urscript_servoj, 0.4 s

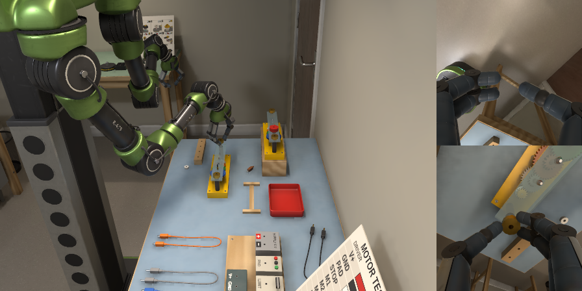R joints -61 23 88 -10 -72 -160, 375 286 108, -4 3 -100, -74 -67 1, 17, tips 0 -17 145, 12 18 147, -12 17 146. L joints 95 22 94 35 -95 127, 100 759 142, 0 0 -100, 85 53 0, 22, tips 0 20 130, 12 -19 130, -12 -19 131. Torso joints 596. Base. Camera 499 -1005 851, -9 85 -51, 100 7 -5
servoj([-1.0636, 0.4008, 1.5276, -0.1811, -1.2595, -2.7967]) # right
rq_move(220) # right
set_thumb([0.000, -0.017, 0.145]) # right
set_index([0.012, 0.018, 0.147]) # right
set_middle([-0.012, 0.017, 0.146]) # right
servoj([1.6525, 0.3912, 1.6474, 0.6118, -1.6543, 2.2209]) # left
rq_move(211) # left
set_thumb([0.000, 0.020, 0.130]) # left
set_index([0.012, -0.019, 0.130]) # left
set_middle([-0.012, -0.019, 0.131]) # left
set_torso([0.596])
set_base([0.000, 0.000, 0.0000])

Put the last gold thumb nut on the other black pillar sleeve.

servoj([-1.0623, 0.3981, 1.5189, -0.1810, -1.2477, -2.7959]) # right
rq_move(251) # right
set_thumb([0.000, -0.011, 0.143]) # right
set_index([0.012, 0.013, 0.146]) # right
set_middle([-0.012, 0.013, 0.145]) # right
rq_move(210) # left
set_base([0.000, 0.000, 0.0003])
